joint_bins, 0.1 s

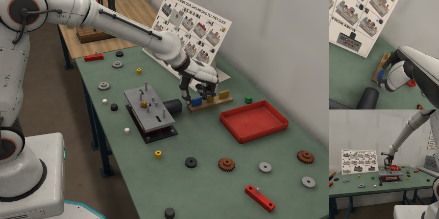R joints -17 18 106 -18 21 12, 681 197 52, 2 1 -100, 98 18 3, 26, tips 21 33 176, 22 99 178, 8 62 106, -14 57 94, -30 56 85. Torso joints 392. Base. Camera 358 -676 755, 17 75 -64, 98 -22 0

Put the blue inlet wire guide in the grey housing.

128 128 128 128 128 128 42 128 130 128 128 126 128 128 128 128 128 128 128 128 128 128 128 128 128 128
